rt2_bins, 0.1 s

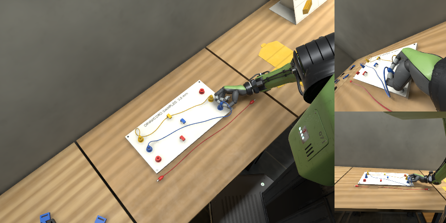R 212 -404 42, 62 70 -36, 75 -66 0, 3, tips 17 34 107, 18 59 108, 6 44 66, -10 42 59. Base. Camera 415 230 1104, 3 -51 -86, -100 4 -6

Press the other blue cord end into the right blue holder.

0 128 128 128 128 128 128 255 128 128 128 128 128 128 128 128 128 128 128 128 128 128 128
